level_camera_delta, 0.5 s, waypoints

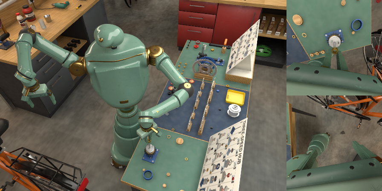R -613 874 790, 0 100 0, -99 0 -13, 110. L -56 1117 688, 0 100 0, -79 0 -61, 16. Base. Camera 2143, -6 73 68, 100 8 0

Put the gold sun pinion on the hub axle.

R500500500500500500500 L501510499500500500493 B500500499
